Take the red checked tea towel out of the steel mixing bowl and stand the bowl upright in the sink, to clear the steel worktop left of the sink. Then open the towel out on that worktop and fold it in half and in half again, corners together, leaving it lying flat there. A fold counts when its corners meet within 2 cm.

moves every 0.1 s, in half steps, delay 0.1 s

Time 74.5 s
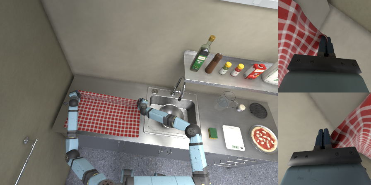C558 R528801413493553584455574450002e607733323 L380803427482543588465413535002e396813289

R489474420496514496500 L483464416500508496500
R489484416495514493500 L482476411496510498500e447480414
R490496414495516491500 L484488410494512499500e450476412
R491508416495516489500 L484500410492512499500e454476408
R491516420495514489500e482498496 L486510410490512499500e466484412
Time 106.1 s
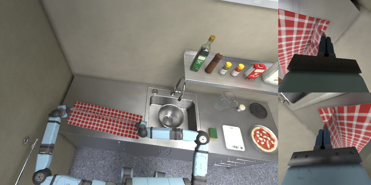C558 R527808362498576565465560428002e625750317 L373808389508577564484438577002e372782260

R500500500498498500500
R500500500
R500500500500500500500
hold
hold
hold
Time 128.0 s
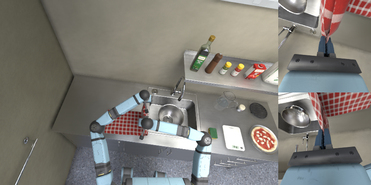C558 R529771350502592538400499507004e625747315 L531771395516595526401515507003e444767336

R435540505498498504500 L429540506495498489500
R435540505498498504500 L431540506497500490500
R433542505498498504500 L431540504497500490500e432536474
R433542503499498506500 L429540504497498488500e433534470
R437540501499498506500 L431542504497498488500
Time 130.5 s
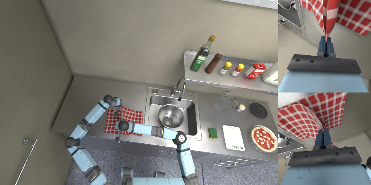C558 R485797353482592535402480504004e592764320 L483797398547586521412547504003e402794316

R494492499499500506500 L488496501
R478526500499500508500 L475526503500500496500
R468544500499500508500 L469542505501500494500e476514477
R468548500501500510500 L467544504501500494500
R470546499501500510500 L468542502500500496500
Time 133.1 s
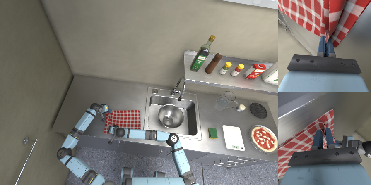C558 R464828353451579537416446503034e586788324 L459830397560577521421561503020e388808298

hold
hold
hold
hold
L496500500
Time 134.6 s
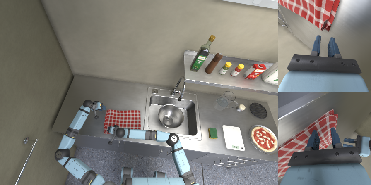C558 R464828353451579537416446503036e586788324 L444818398554581521416555503024e386803297

L502500500
hold
hold
hold
R509482495500500500514 L506502501499500506476
R518460486 L514504500498500514500e507490511
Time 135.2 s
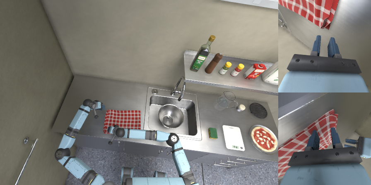C558 R465826352451579537416446503036e587787324 L444818398551583520415552503024e387803298

R534438480 L522506498496502522500e514482522
R549428475500498498500 L527508497493502527500e521486531
R567436473503490492500 L530510497492502531500e524492533
R584448473506482485500 L530510497492502531500e528488537
R595458475506480483500 L530510499492502531500e528484535
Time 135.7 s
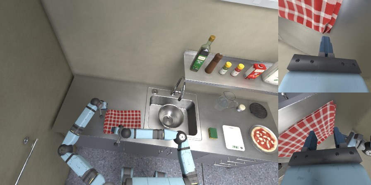C558 R478811346452580536414449498050e598778325 L451820398531594515405531502000e391800303

R597464475506482483500 L528508499494502532500
R599466475506482481500 L526510499495502530500
R597468475506480481500 L518516500493502525500
R595468477506480483500 L506528503
R591470480506482483500 L495538506500500504500
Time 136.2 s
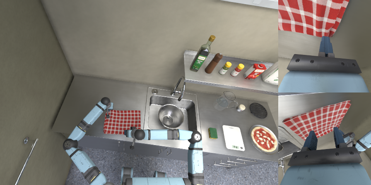C558 R505801339459585533409465479050e621768324 L457823398506599509400506503000e398797312

R570476484504486484500 L487540507
R548484487503492490500 L485534506
R525492493501496494500 L485528506
L487522505
L492512503
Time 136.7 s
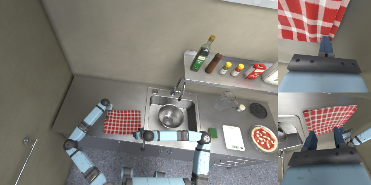C558 R519796336465588533408474470050e635763321 L454833399505599509400505503000e398801312

R500502502500500500500 L496500500
L500480496
R500500500 L501460488
L504452464
L505454436e468478466
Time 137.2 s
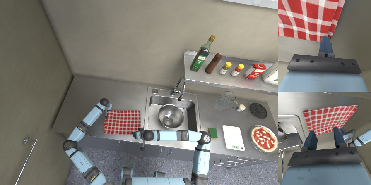C558 R519796336465588533408474469050e635764321 L454826396505599509400505503000e396799310

L504468414
L503484402
L504496396
L504496396
L503496398
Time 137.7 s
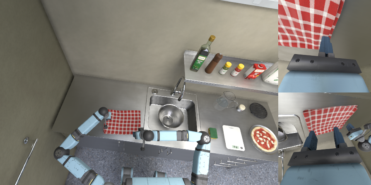C558 R519796336465588533408474470050e635764321 L455822372505599510400505503000e387797298

L503498406
L498510425
L492524447e479496457
L487536468
L484540482
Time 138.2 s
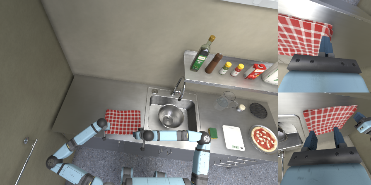C558 R519796336465588533408474469050e635764321 L454824352505599510400505503000e378797283

L483534492
L484526498
L486522500
L488518501
L492512501
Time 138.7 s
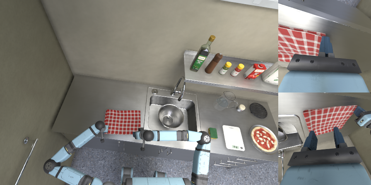C558 R519796336465588533408474469050e635764321 L449833350505599509400505503000e376798277

hold
hold
L500496500
L500486500
L500474498
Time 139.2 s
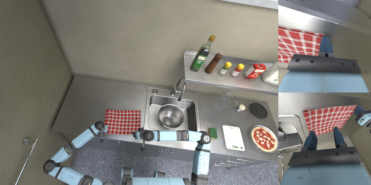C558 R519796336465588533408474470050e635764321 L449833350505599509400505503000e375798276

L498462496
L498458496
L498462498
L498472498
L498486498
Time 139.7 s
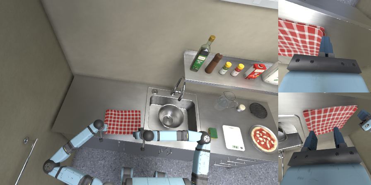C558 R519796336465588533408474470050e635764321 L449822349506599509400505503000e376796277

hold
hold
hold
L498500502499500494526
L494502503498500486500
L489504505496498479500
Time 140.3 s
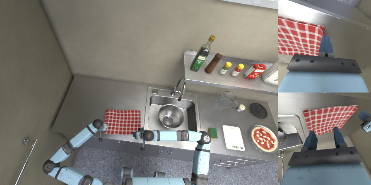C558 R519796336465588533408474469050e635764321 L448822350509599509400509503004e375796276

L487504507497500473500
L487504507495500469500
L485504506496500467500
L485504506495500469500
L487504507497500472500
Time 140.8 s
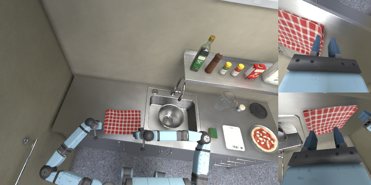C558 R519796336465588533408474470050e635764321 L444823352538593504407538502026e372797267

L495508506498500478500
L500510502498500484500
L506514501498500486500
L508518501498500486500
L508518501500500486500
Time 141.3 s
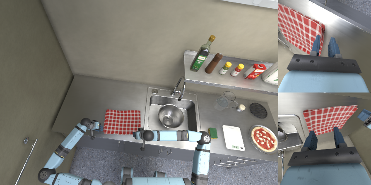C558 R519796336465588533408474469050e635764321 L444826352552585503415552501026e372797264

L508518499499500488500
L510516499499500488500
L508514501499500490500
L504510500499500494500
hold
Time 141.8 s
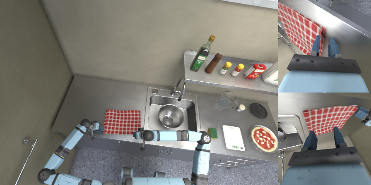C558 R519796336465588533408474470050e635764321 L447831352561579502421561500026e371797263

hold
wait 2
R519492492502502498540 L490482499
R544482485504504496540 L476462499500502500540
R567470477505506494540 L464442498502500502540
R582466471505508491540 L454430495506498505540
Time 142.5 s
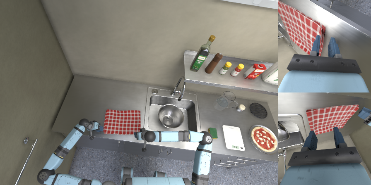C558 R523794334466587535407476471051e639762320 L444827352562579501421562501030e371797262

R588462468507508491521 L449426490513494512540
R586462469507508491500 L445428486520492518524
R569472476505506492500 L447430484524490523500
R548480483503504494500 L447430486524490523500
R525490493 L447432486524490521500
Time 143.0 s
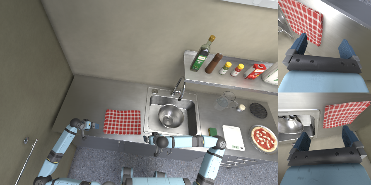C558 R545785327475587542404484476094e656755311 L430807349550585517414550503094e369794253

R508498499500502498500 L453438485522490519500
R500500500 L463452488516492516500
Re498492498 L475466493511494511500
L486482498506498505500e498504496
L496496500502500502500e498504500
